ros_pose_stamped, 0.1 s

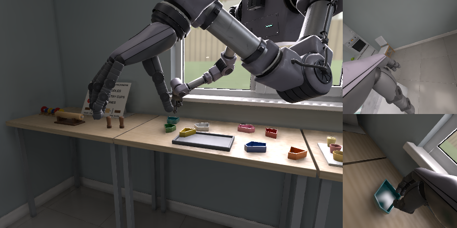R 256 -679 87, 0 1 -100, -25 -97 -1, 18, tips 15 30 124, 22 63 125, 5 63 125, -11 40 66, -27 38 59. L 593 425 352, 0 0 -100, -100 0 0, 96, tips 15 12 123, 26 -105 124, 5 -106 125, -16 -106 122, -40 -102 103. Base. Camera 614 804 429, -21 -95 -23, -98 22 -1
right_pose: {position: {x: 0.2557, y: -0.6792, z: 0.0868}, orientation: {x: -0.992, y: 0.127, z: -0.001, w: 0.003}}
right_gripper: {position: 0.0182}
right_thumb: {thumb_x: 0.0152, thumb_y: 0.0302, thumb_z: 0.1241}
right_index: {index_x: 0.0219, index_y: 0.0634, index_z: 0.1251}
right_middle: {middle_x: 0.0050, middle_y: 0.0633, middle_z: 0.1250}
right_ring: {ring_x: -0.0113, ring_y: 0.0402, ring_z: 0.0661}
right_little: {little_x: -0.0271, little_y: 0.0379, little_z: 0.0590}
left_pose: {position: {x: 0.5926, y: 0.4247, z: 0.3524}, orientation: {x: -0.707, y: 0.707, z: 0.000, w: 0.000}}
left_gripper: {position: 0.0960}
left_thumb: {thumb_x: 0.0150, thumb_y: 0.0120, thumb_z: 0.1231}
left_index: {index_x: 0.0259, index_y: -0.1054, index_z: 0.1244}
left_middle: {middle_x: 0.0050, middle_y: -0.1062, middle_z: 0.1253}
left_ring: {ring_x: -0.0161, ring_y: -0.1063, ring_z: 0.1217}
left_little: {little_x: -0.0397, little_y: -0.1020, little_z: 0.1032}
base: {forward: 0.0000, left: 0.0000, turn_left: 0.000}

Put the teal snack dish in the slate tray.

right_pose: {position: {x: 0.2535, y: -0.7076, z: 0.0734}, orientation: {x: -0.981, y: 0.192, z: 0.001, w: 0.000}}
right_gripper: {position: 0.0178}
right_thumb: {thumb_x: 0.0154, thumb_y: 0.0302, thumb_z: 0.1241}
right_index: {index_x: 0.0217, index_y: 0.0635, index_z: 0.1250}
right_middle: {middle_x: 0.0050, middle_y: 0.0634, middle_z: 0.1250}
right_ring: {ring_x: -0.0115, ring_y: 0.0402, ring_z: 0.0662}
right_little: {little_x: -0.0273, little_y: 0.0378, little_z: 0.0591}
left_pose: {position: {x: 0.5929, y: 0.4247, z: 0.3524}, orientation: {x: -0.707, y: 0.707, z: 0.000, w: 0.000}}
base: {forward: -0.0001, left: 0.0001, turn_left: 0.000}
